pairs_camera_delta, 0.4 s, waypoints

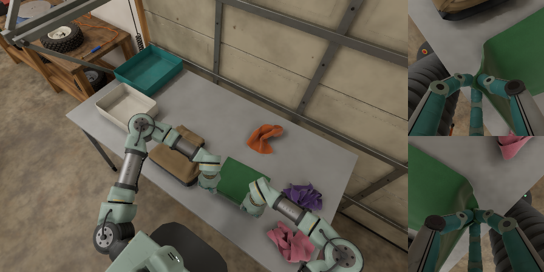R 201 320 986, 1 56 83, -52 71 -47, 5, tips 0 -13 146, 7 2 148, -11 4 148. L 23 232 1047, 0 56 83, 52 -71 48, 8, tips 0 12 147, 10 -7 147, -11 -5 146. Base. Camera 1959, 0 -56 -83

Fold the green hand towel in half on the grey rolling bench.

R: position x=+0 y=+0 z=+0 rotation rx=-0.2 ry=+0.1 rz=-0.1 grip=-5 thumb thumb_x=+0 thumb_y=+8 thumb_z=-4 index index_x=-14 index_y=-6 index_z=-8 middle middle_x=+16 middle_y=-7 middle_z=-9 | L: position x=+0 y=+0 z=+1 rotation rx=+0.1 ry=+0.0 rz=+0.0 grip=-8 thumb thumb_x=+0 thumb_y=-10 thumb_z=-5 index index_x=-13 index_y=+9 index_z=-8 middle middle_x=+12 middle_y=+6 middle_z=-7 | base forward=+42 left=+3 turn_left=-0.1
